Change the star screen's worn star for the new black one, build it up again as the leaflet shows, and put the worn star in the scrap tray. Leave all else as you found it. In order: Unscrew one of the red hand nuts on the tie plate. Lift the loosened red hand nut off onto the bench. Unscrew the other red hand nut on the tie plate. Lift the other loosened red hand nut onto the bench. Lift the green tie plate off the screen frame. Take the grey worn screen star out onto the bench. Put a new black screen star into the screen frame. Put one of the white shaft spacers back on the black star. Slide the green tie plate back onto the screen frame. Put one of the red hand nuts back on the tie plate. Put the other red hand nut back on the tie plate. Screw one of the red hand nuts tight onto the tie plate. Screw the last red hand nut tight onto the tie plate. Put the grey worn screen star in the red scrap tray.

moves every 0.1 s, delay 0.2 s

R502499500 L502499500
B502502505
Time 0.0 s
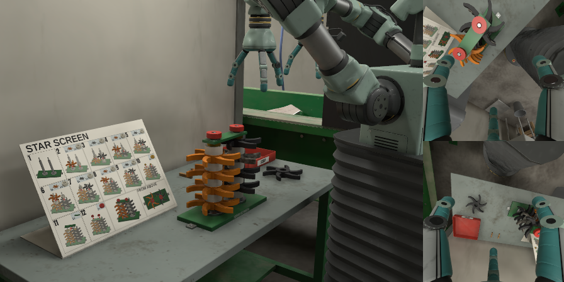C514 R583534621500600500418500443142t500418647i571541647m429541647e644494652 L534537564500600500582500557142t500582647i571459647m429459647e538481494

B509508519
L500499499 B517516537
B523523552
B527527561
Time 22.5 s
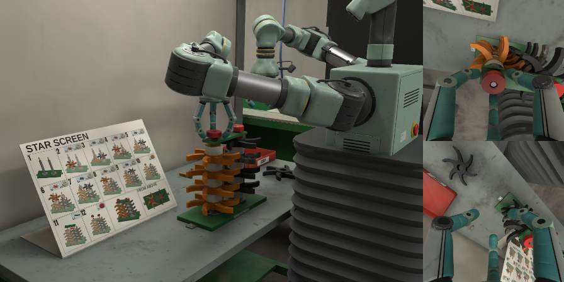C514 R546560621500600500457500410059t500462647i533519647m467519646e594512670 L504573567500600500518500598054t500535647i530482647m470482646e490521498

L502499500500583500500
L501499500500583500500
L501499500500578500500t500495500i496502500m503502501
L501498500500555500500t500488500i489506500m510506501
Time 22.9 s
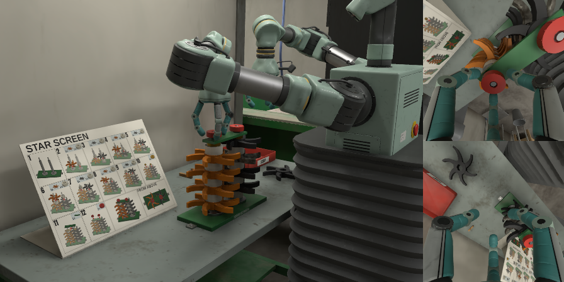C514 R546560621500600500457500410059t500462647i533519647m467519646e594512670 L504573567500600500588500547054t500535647i530482647m470482646e491518498

L502498500500524500500t500488500m510506500
L502498500500484500500t500496499i495503499m505503499
L501498500500452500500t500490495i489507494m511507494
L501499500500431500500t500483492i479513488m521513488
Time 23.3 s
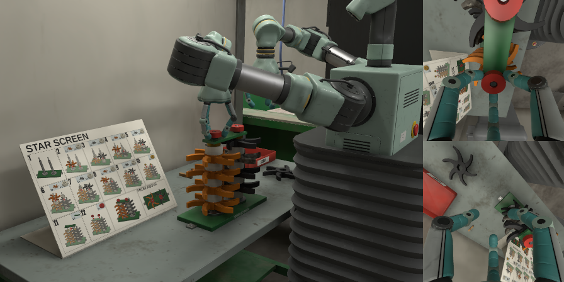C514 R546560621500600500457500410059t500462647i533519647m467519646e594512670 L504573567500600500600500494040t500527647i524486647m476486647e492517497

L501498500500421500500t500479490i474515485m525516485
L502498500500418500500i474513486
L502497500500417500500i475513486
L502497500500417500500
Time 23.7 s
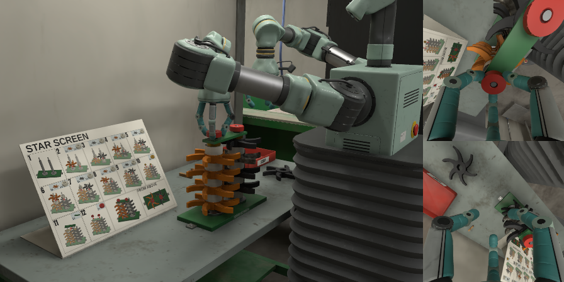C514 R546560621501600500457500410059t500462647i533519647m467519646e594512670 L504573566500600500580500560037t500526646i523488646m478486646e491520498

L502497500500417500500m523516486
L502497500500417500500
L502497500500416500500
L502497500500416500500
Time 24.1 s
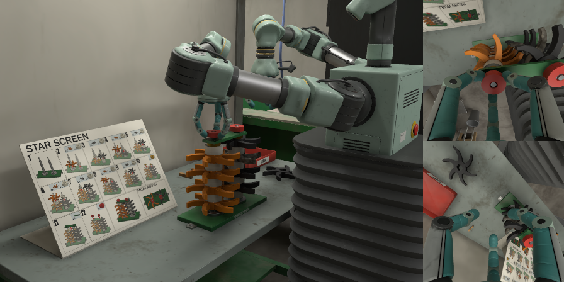C514 R546560621501600500457500410059t500462647i533519647m467519646e594512670 L504573567500600500503500600036t500526646i522487646m477486646e490523498

L502497500499416500500
L502497500499417500500
L502497501499417500500
L502497500500417500500m523517486
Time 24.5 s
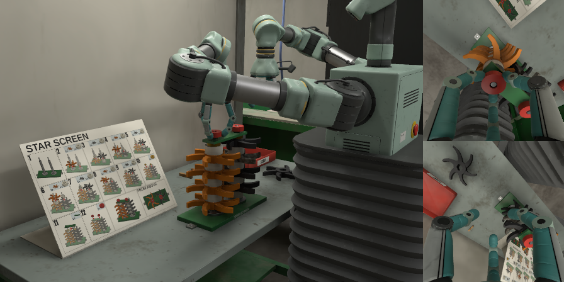C514 R546560621500600500457500410059t500462647i533519647m467519646e594512670 L504573566500600500424500565036t500526646i522487646m477486646e489527499

L502497500500416500500
L502497500500416500500
L501498501500416500500
L501498500500417500500
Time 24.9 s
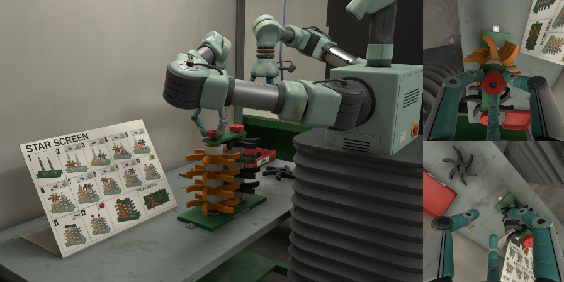C514 R546560621500600500457500410059t500462647i533519647m467519646e594512670 L504573567500600500400500492036t500526646i522487646m477486646e488530500

L501497500500417500500
L501497500500417500500
L501497500500421500500
L501497500500441500500
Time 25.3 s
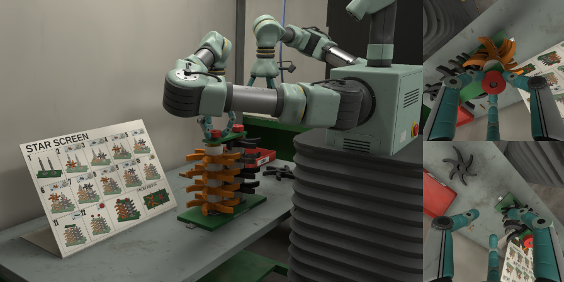C514 R546560621500600500457500410059t500462647i533519647m467519646e594512670 L504573567500600500454500411036t500526646i522487646m477486646e487536502

Li475513486m522518486
hold
L501498500500495500500
hold
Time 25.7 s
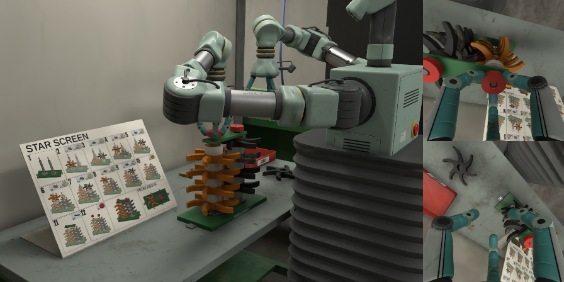C514 R546560621500600500457500410059t500462647i533519647m467519646e594512670 L504573567500600500511500401036t500526646i522487646m477486646e487539504

hold
hold
L501498499500504500500t500484494i481510491m518514491
L501498499500511500500t500495498i493504497m506505497e500500501
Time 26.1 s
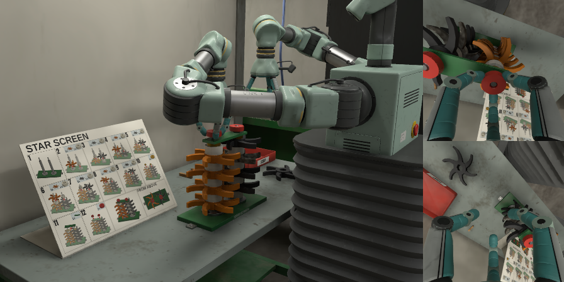C514 R546560621500600500457500410059t500462647i533519647m467519646e594512670 L504573567500600500515500401036t500526646i522487646m477486646e487539504

L501498499500531500500t500501500i501500500m499500500
L501498499500553500500t500502500i502500500m499499500
L501498499500571500500t500503500i503499500m498498500
L502499499500579500500t500504500i503499500m497498500
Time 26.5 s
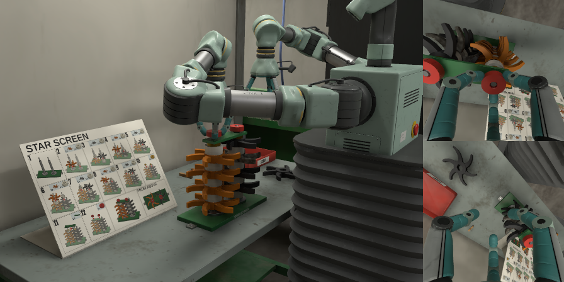C514 R546560621500600500457500410059t500462647i533519647m467519646e594512670 L504572567500600500498500400040t500528646i523486646m475486646e487539504

L502499500500582500500t500506500i506497500m495497500
L502498500500583500500
L502498500500583500500i504498500
L502498500500583500500
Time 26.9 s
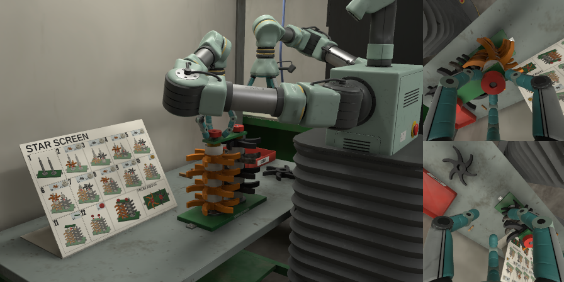C514 R546560621500600500457500410059t500462647i533519647m467519646e594512670 L504572566500600500425500434050t500533646i528484646m472483646e488534502

L502499500500583500500
L502499500500583500500
L502499500500583500500
L501498500501583500500
